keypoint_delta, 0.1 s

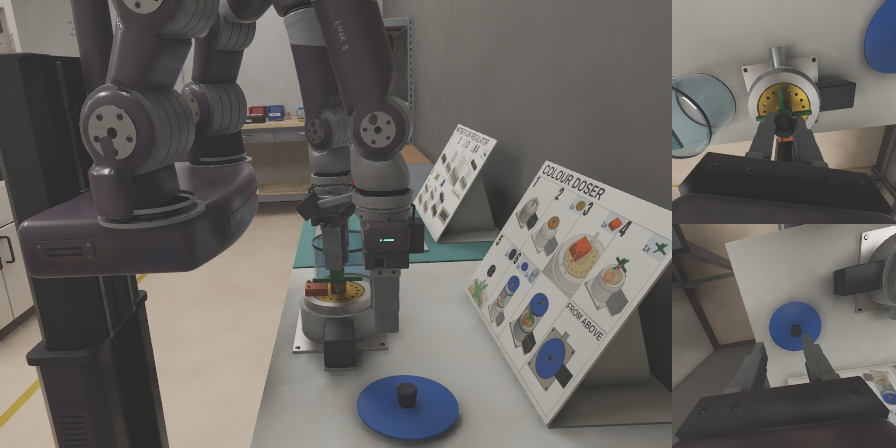R 45 281 562, -1 100 0, 0 0 100, 50. L -13 308 821, 1 100 0, -32 0 -95, 27. Base. Camera 443, -1 29 96, 100 5 0

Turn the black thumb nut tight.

R500500500500500500500500500 L499501501505499481495500514 B500500500
